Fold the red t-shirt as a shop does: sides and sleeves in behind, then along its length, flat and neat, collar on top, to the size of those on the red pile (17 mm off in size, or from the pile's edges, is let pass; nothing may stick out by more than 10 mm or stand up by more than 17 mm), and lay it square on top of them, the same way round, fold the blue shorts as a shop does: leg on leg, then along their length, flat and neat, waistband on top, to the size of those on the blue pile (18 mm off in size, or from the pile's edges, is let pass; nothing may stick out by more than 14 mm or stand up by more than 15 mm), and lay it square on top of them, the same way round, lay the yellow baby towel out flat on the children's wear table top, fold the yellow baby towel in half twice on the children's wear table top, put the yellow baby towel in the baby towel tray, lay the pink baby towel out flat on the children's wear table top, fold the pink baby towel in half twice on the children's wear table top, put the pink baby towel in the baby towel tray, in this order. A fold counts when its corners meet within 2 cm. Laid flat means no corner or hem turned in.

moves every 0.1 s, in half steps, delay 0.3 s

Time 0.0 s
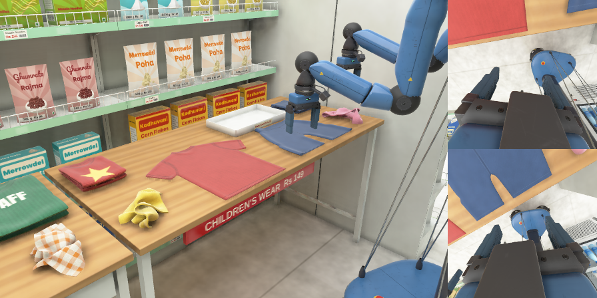C523 R631597648500600500591500541094e693560603 L565611556500600500591500541094e636577529

hold
B502501503
B506504509
B511508518
B516512528
B521515536
B526518543
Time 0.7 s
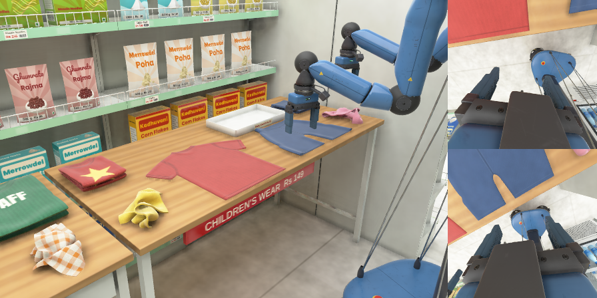C523 R626597648499600500590501544094e689560605 L562611553499600500590501544094e634577528

L496502501 B529521549
B531523553
B532525556
B533525557
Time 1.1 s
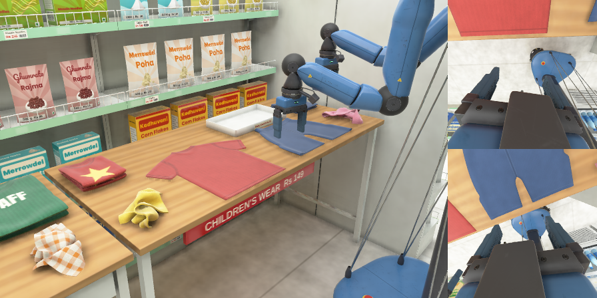C523 R594597644500600500582500557094e667560610 L546611541500600500582500557094e623577527

B533525557
B532524555
B530522551
B528520547
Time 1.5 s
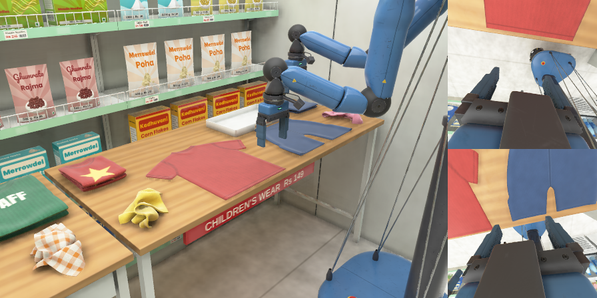C523 R559597632500600500571500570094e637560612 L530612522500600500571500571094e608577522

B524517541
B519514533
B515511525
B510507516
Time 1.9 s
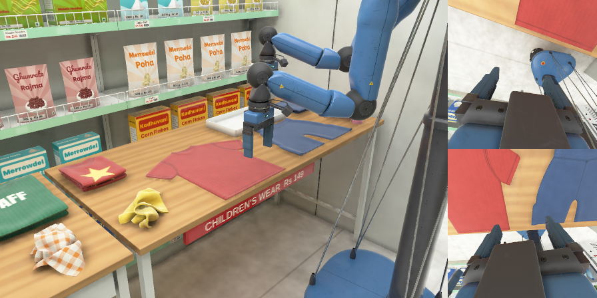C523 R536598621500600500562500579094e613560610 L520612508500600500562500579094e597577517

B504502507
hold
hold
hold
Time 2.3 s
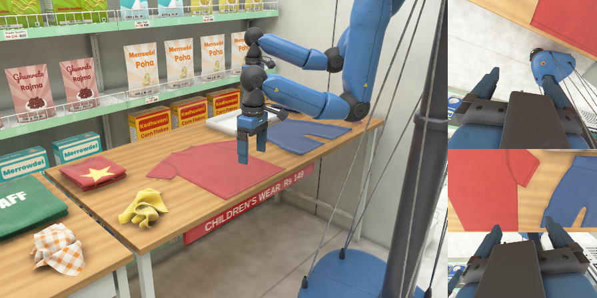C523 R526598614500600500557500582094e604560608 L517612501500600500557500582094e593577514

hold
hold
hold
B503502504
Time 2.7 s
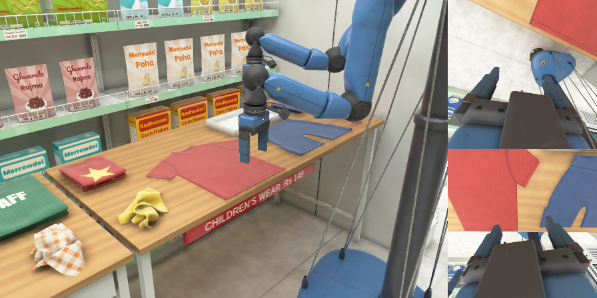C523 R528597615500600500557500582094e604560608 L518611502500600500557500582094e593577515

B507505513
B513508522
B518512530
B523516538
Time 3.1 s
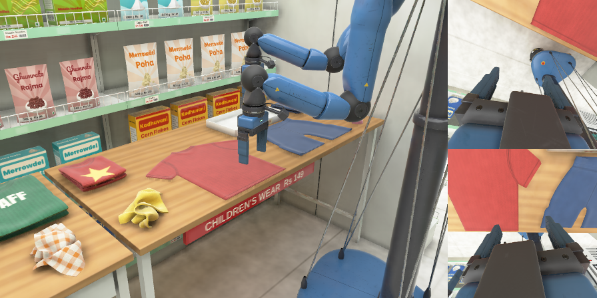C523 R525597613500600500556500583094e601560607 L517611499500600500556500583094e592577514

B527520545
B530522551
B532523554
B533524557
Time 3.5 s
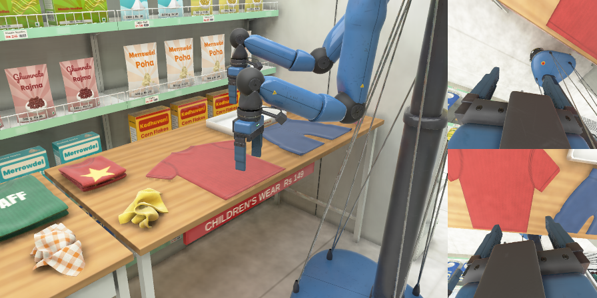C523 R506597599500600500546500589094e582560602 L511611485500600500546500589094e584577508

B533524558
B533524557
B532523555
B530522551
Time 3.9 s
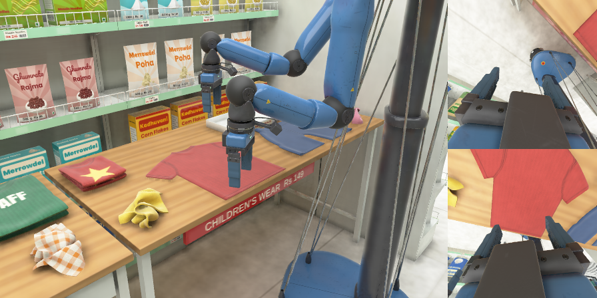C523 R480597573500600500530500595094e556560590 L506611462500600500530500596094e574577497

B526519546
B523516539
B518513531
B513509522
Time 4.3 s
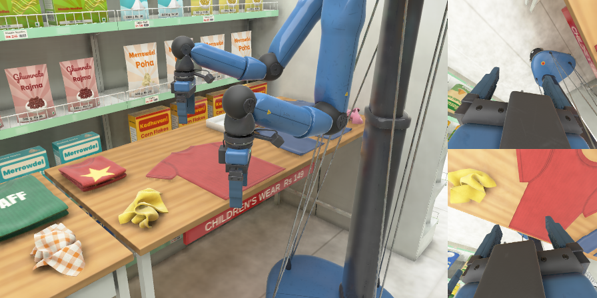C523 R461598546500600500514500599094e534560574 L504612440500600500514500599094e566577486

B508505513
hold
hold
hold
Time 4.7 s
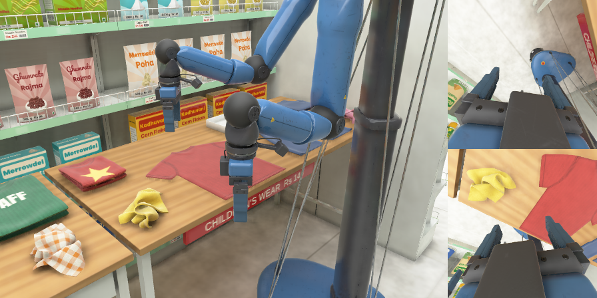C523 R455598532500600500507500600094e524560566 L505612430500600500507500600094e563577481

hold
hold
hold
R498502499 L498502499
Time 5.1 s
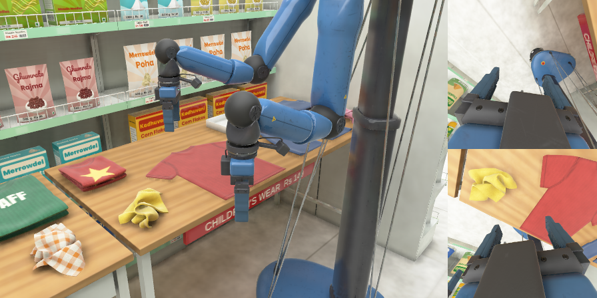C523 R455597533500600500507500600094e524560566 L506611431500600500507500600094e563577481

R500510500e500510500 L500510500e500510500
R502524501e500526500 L502524501e500526500
R502536501e500538500 L502536501e500538500
R500546500e502542501 L500546500e502542501
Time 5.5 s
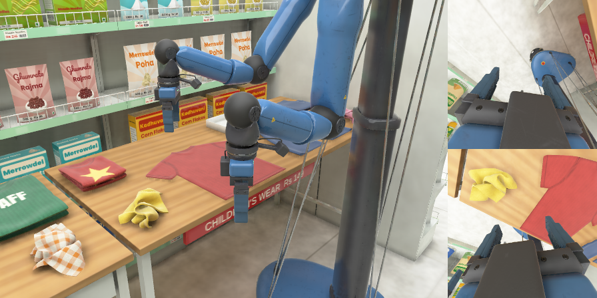C523 R455599533500600500507500600094e524561566 L505613430500600500507500600094e563578481

R500550500e502542501 L500550500e501542503
R500546500e502542501 L500546500e502540501
R500540500e500540500 L500540500e500540500
R500538500e500540500 L500538500e500540500
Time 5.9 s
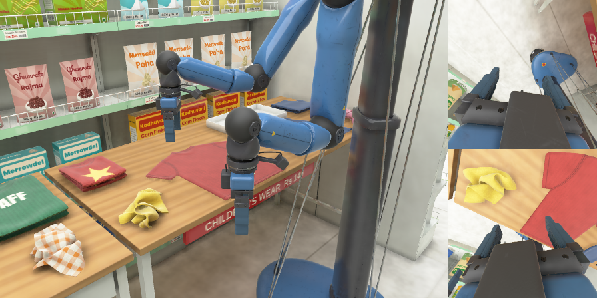C523 R455609533500600500507500600094e525570566 L506623431500600500507500600094e563587481

R500538500e500540500 L500538500e500540500
R500538500e500540500 L500538500e500540500
R500538500e500540500 L500538500e500540500
R500530500e498538499 L500532500e498540499
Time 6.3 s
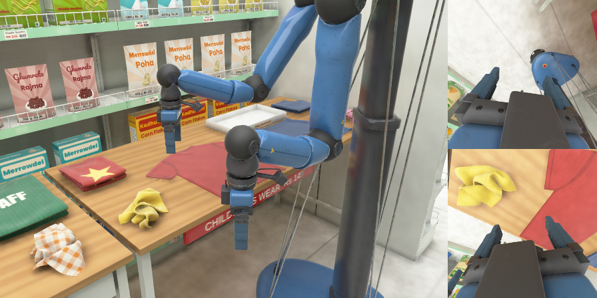C523 R455619533500600500507500600094e525579566 L505633431500600500507500600094e563596481

R500518500e498530499 L500518500e497532497
hold
hold
R502500501 L502500501
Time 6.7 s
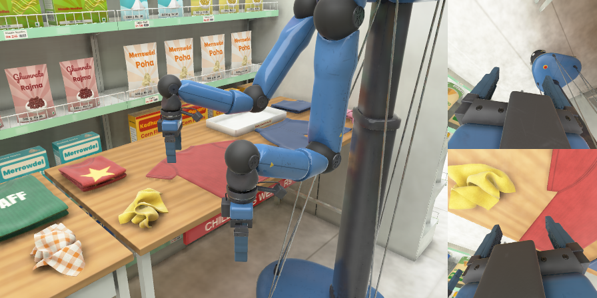C523 R455625533500600500507500600094e524587566 L505639431500600500507500600094e563604481

hold
hold
R493500508500504500500 L502500518500504500500
R487500519500508500494 L505502535500508500494
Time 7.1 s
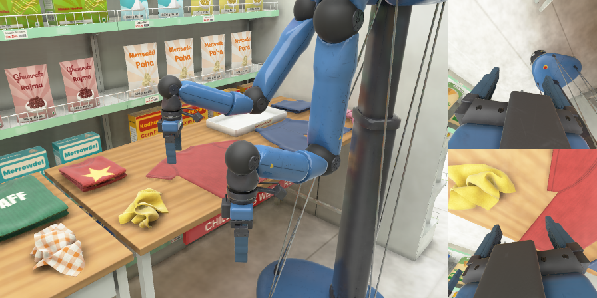C523 R455625533500600500507500600094e524587566 L505639431500600500507500600094e563604481

R483500526500510500500 L506502546500510500500
R482502528500512500489 L506500553500512500489
R480504527500514500500 L506500559500514500500
R478506528500514500486 L506500563500514500495
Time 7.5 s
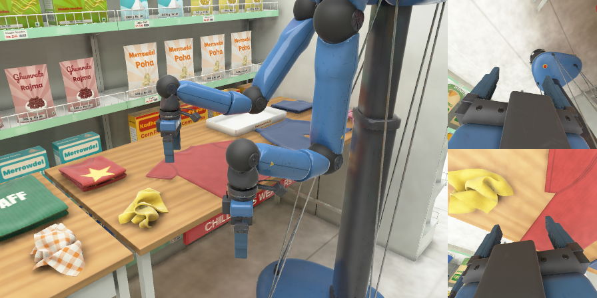C523 R452625536500600500512500599094e523587568 L506639437500600500512500599094e567604484

R477508530500516500500 L507500568502516501500
R477508532500518500495 L503500573502518501494
R477510532500518500500 L502502577500518500500
R476512534500518500494 L501502578500518500494
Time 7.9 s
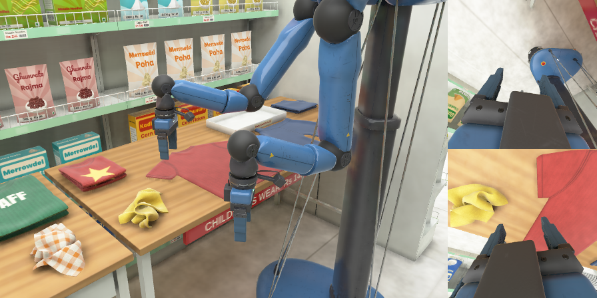C523 R448626543500600500523500597078e520585570 L508639451500600499523501597078e575604488

R478516533499518502500 L499502580502518501500
R477518532501520503494 L498502582502518501494
R477518530502520501500 L497502583502520501500
R477518530500520500494 L495504585503520499494
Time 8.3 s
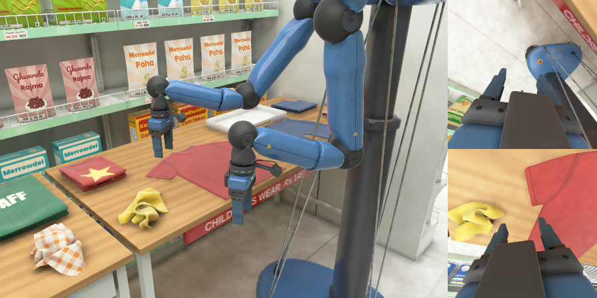C523 R442629550500600499537500593067e518584573 L508639469500600499537501593066e583602486

R480520529500518500500 L493504584503520499500
R480522527500518500495 L492504582502520501495
R482522523499518502500 L490506579502518501500
R482522521499518502496 L486508578502518501496
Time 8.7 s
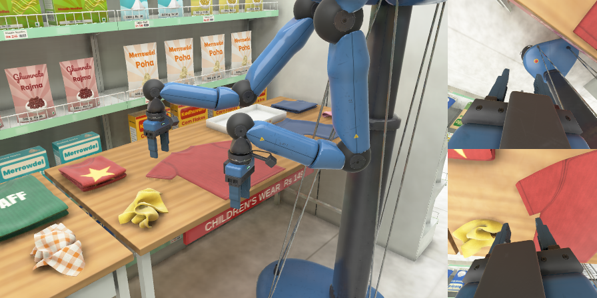C523 R438633557500600500551500586055e514582576 L507640487500600499551501586054e583602480

R485526520500516500500 L484512573502516501500
R485528518500514500500 L483518568503514499497
R487530515500512500500 L483522564503512499500
R489532513500512500492 L483524562502512501500
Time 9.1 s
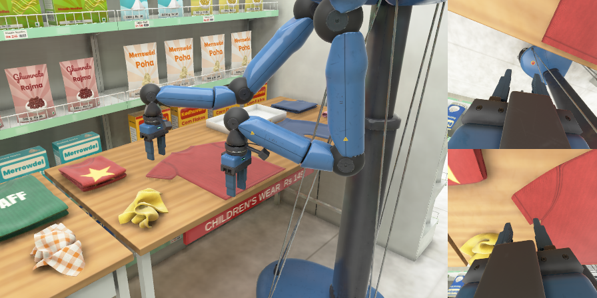C523 R434639562500600500562500578046e512580578 L504642504500600499562501579045e577603477

R492532512500512500500 L483526556502512501500
R490530509499510502500 L486526548500510500496
R491526508501508503500 L488522542500508500500
R496522507502506501500 L488518536502506501500
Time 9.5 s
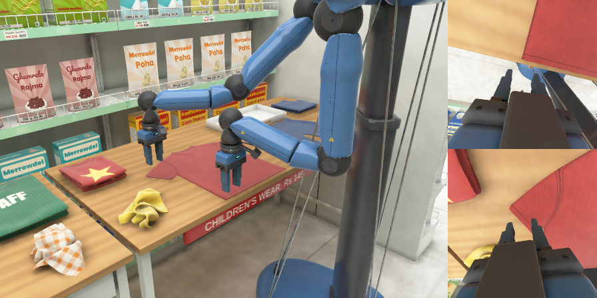C523 R431646565501600500569500572038e509577579 L501647518500600500569500572042e569604480

R497512503 L493510521502504501500
hold
hold
hold
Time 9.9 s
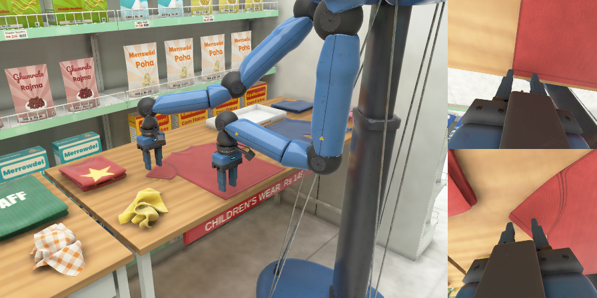C523 R430651566500600500573500569038e506575579 L498652526500600500573500569038e565604482

hold
L500500500
R500504500 L500504500
R499514502 L499512497
